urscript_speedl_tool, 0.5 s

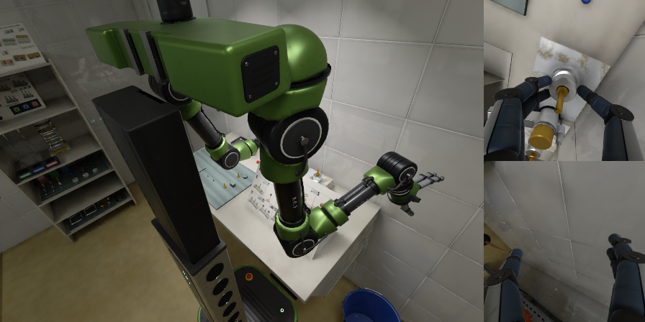R 537 644 542, 82 50 26, 43 -86 28, 126, tips 0 -75 146, 12 74 147, -12 74 147. L 154 832 1052, -5 100 -7, 53 9 85, 39, tips 0 28 145, 12 -28 147, -12 -28 147. Base. Camera 939, -7 61 79, 99 12 0

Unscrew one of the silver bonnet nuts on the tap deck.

speedl(in_tool([0.000, 0.000, 0.000, 0.00, 0.00, 0.00]), a=5) # right
rq_move(0) # right
set_thumb([0.000, 0.000, 0.000]) # right
set_index([0.000, 0.000, 0.000]) # right
set_middle([0.000, 0.000, 0.000]) # right
speedl(in_tool([-0.001, -0.001, 0.001, 0.00, -0.01, -0.10]), a=5) # left
rq_move(218) # left
set_thumb([0.000, -0.032, -0.011]) # left
set_index([0.000, 0.023, -0.008]) # left
set_middle([0.000, 0.021, -0.008]) # left
set_base([0.000, 0.000, 0.000])
